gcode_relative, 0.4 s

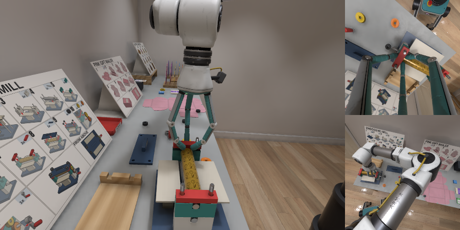R 444 -224 121, 1 -1 -100, 32 95 0, 22, tips 0 -23 199, 12 8 198, -12 8 198. Base. Camera 633 127 364, -34 -86 -38, -93 35 5

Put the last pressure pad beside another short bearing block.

G91 G1 X0.0 Y0.0 Z0.0 A0.0 B0.0 C0.0 S45.3
M100 (thumb) 0.0 -10.9 0.4
M100 (index) 12.1 6.3 1.1
M100 (middle) -12.2 6.7 1.1
